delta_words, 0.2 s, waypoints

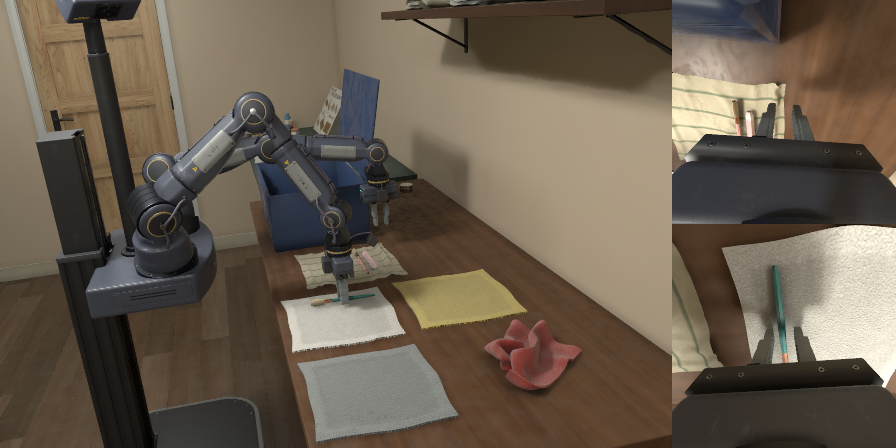R -37 689 1388, 0 100 0, 20 0 -98, 28. L 91 625 1765, 1 100 0, 98 -1 20, 23. Base. Camera 711, -3 33 94, 100 8 0

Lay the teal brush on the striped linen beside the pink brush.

R down 3 close 1 L right 0
